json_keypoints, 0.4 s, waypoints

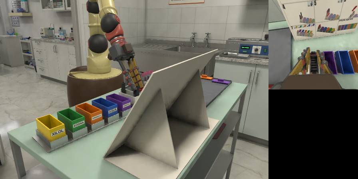R 427 -448 981, 48 -24 -84, -44 -90 0, 25. Base. Camera 654 -1190 1226, -28 90 -32, 95 30 0
{"arm": {"points": [369.2, -418.9, 1081.6, 436.9, -427.8, 980.4, 417.1, -468.0, 980.6]}, "base": [0.0, 0.0, 0.000]}

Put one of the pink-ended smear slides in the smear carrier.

{"arm": {"points": [369.3, -419.4, 1074.1, 435.3, -431.6, 972.9, 418.9, -464.9, 973.0]}}
